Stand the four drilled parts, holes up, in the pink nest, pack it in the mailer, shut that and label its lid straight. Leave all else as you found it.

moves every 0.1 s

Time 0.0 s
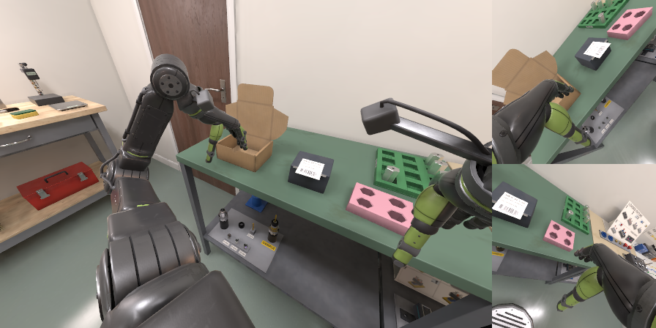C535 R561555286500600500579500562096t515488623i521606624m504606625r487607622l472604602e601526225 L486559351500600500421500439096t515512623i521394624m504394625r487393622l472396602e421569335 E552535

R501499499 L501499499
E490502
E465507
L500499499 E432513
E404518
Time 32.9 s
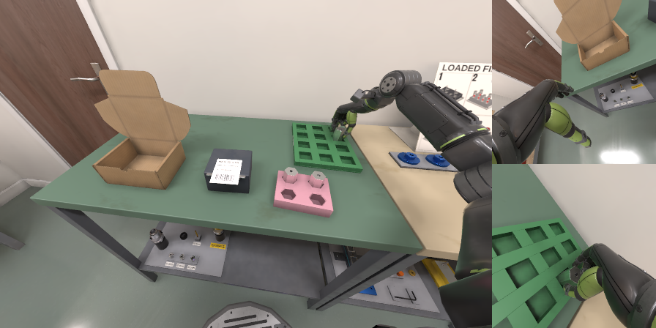C541 R589580389500600500472500596023t515520624i515573625m506544574r490540566l479539560e611553297 L386556278500600500514500401096t515512623i521394624m504394625r487393622l472396602e368567214 E492541

Rt500504500i500495500
Rt500504500i500495500
Rt500504500i500495500
Rt500504500i500494500
Rt500504499i500494499
Rt501516496i502484495m500500498r500500497l500500498
Rt502526491i504474490m500500497
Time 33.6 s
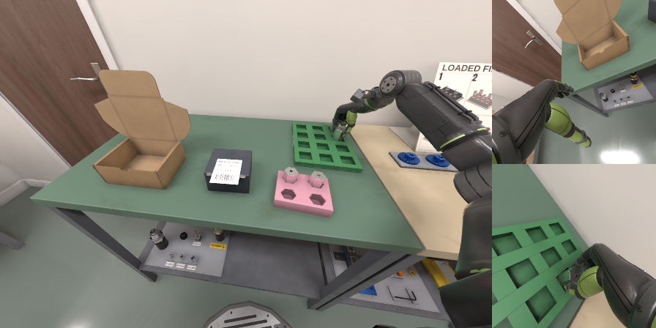C541 R589580389500600500472500596016t515524624i515567626m506544574r490540566l479539559e611553297 L386556278500600500514500401096t515512623i521394624m504394625r487393622l472396602e368567214 E492541

Rt503529490i505472489m500500497r500500497l501500497
Rt503530489i505471488m500500497r500500497
Rm500500497r500500497l501501497
Rm500500497r500500497
Rt506529490m500500497r500500497l500500498
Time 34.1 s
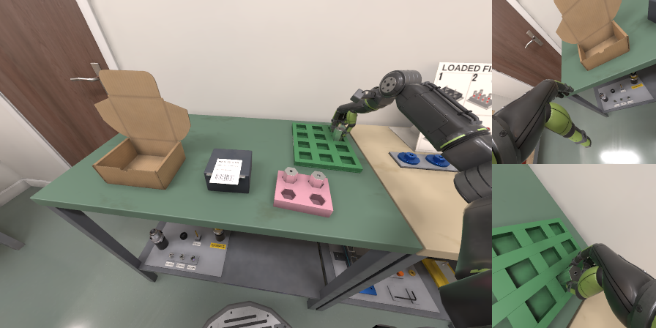C541 R589580389500600500472500596013t512527624i522566626m506544569r490540561l479540555e611553297 L386556278500600500514500401096t515512623i521394624m504394625r487393622l472396602e367567214 E492541

R500496500t508528490i498470487m500500497r500500497l500500498
R500490500
R499479499t509529490m500500497r500501498l500501498e497489503
R499466499e494483505
R497460496500498500500e494483503
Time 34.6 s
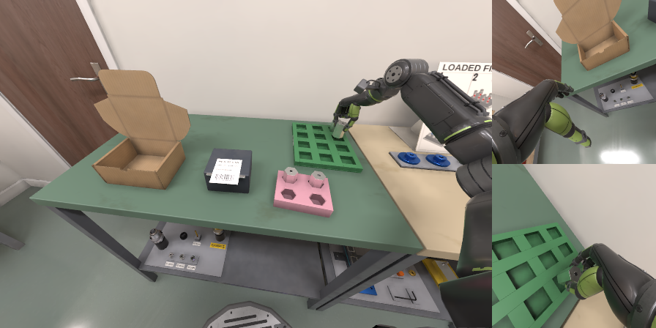C541 R589572389500600500472500596014t515526624i520566626m506544564r491541557l479540552e609549298 L386556278500600500514500401096t515512623i521394624m504394625r487393622l472396602e367567214 E492541

R493464490500495500500t507529489m500501499r499501499l500501499e497485501
R487475483500490500500
R480487476500485500500
R475495472500482500500r500502499
R475498470500482501500
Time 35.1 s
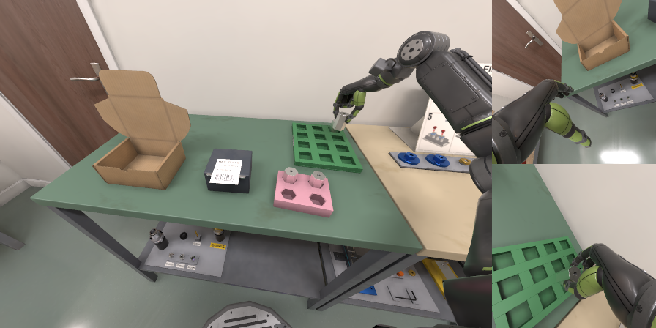C541 R581561379501600500453500588015t518526624i520566626m506545563r490542556l478541551e611546296 L386557278500600500514500401096t515512623i521394624m504394625r487393622l472396602e367567214 E492541

R475498470500482501500
R475498470500481500500
R474498471499481500500
R474498471499481501500
R474498470499481501500
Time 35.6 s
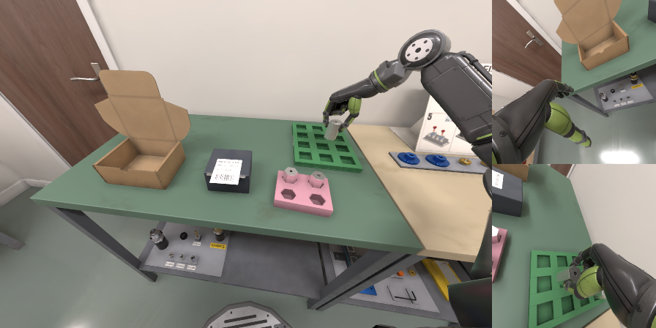C541 R567561364500600500425500567015t519526624i520566626m506545563r490543556l478541551e615549292 L386557278500600500514500401096t515512623i521394624m504394625r487393622l472396602e368567214 E492541

R474497470500481501500
R475498470500481500500
R475498470499481500500e501498498
R474498471499482500500e499498501
R474497471499482501500e497500504
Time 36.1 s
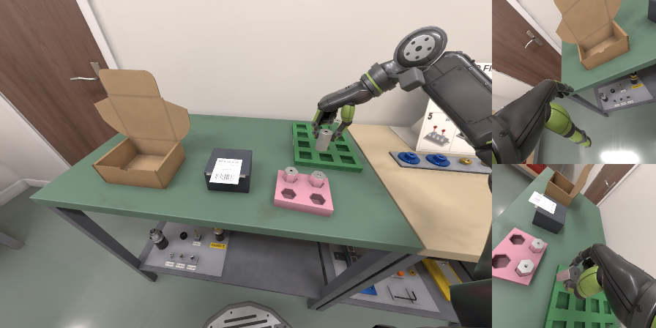C541 R554560348500600500407500537015t519526624i520566626m506545563r490543556l478541551e616549291 L386556278500600500514500401096t515512623i521394624m504394625r487393622l472396602e367567214 E492541

R474498471500481501500
R475498471500481500500
R475498470499481500500
R474498470499482500500t505529489
R475498471499482500500
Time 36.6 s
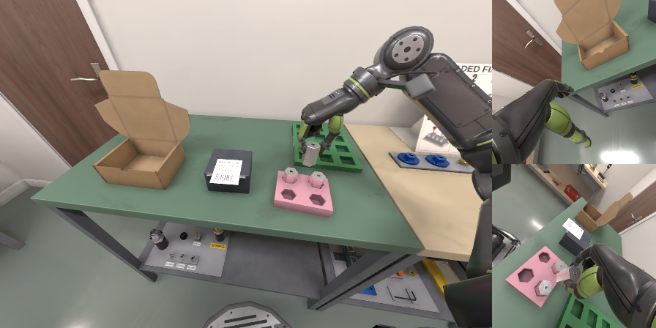C541 R540560332500600500400500503015t519526624i520566626m506545563r490543556l478541551e613550295 L386557278500600500514500401096t515512623i521394624m504394625r487393622l472396602e368568214 E492541

R474498471500481501500
R476500473500483501500
R480504476500485500500e492500508
R487512483499489500500e496502504
R494520491t501529490
